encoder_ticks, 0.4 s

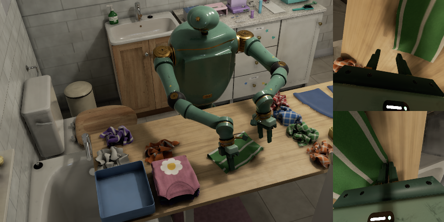R joints 84 7 -72 48 77 -83 -32, 722 -88 19, 39 4 -92, 92 10 39, 6. L joints 95 16 -82 66 104 -107 12, 652 113 84, 20 7 -98, -93 -30 -21, 45. Torso joints 237. Base. Camera 1736 -585 1243, -77 16 -62, 26 96 -7
3009,2128,1233,2589,2930,1104,1683,6,3130,2228,1117,2803,3231,826,2185,45,237,0,0,2048

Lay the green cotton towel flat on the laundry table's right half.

3010,2129,1237,2587,2936,1104,1671,3,3130,2228,1117,2803,3231,826,2185,45,237,0,0,2048
